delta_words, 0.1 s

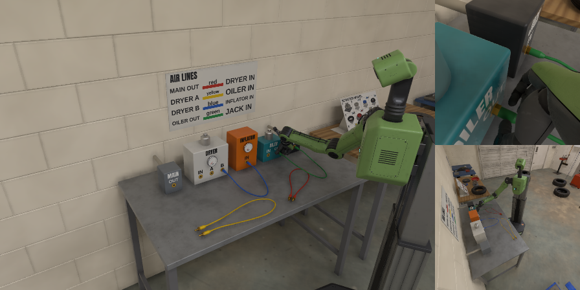R 383 947 1743, -40 90 19, 77 22 60, 13, tips 18 27 106, 17 67 108, 7 43 73, -10 40 65. Base. Camera 986, 0 45 89, 100 0 0

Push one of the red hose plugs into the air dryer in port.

R right 7 up 17 near 12 tipaway 2 ccw 3 tipright 1 close 1t500500499i500500500m500500500r500500500 B500500500
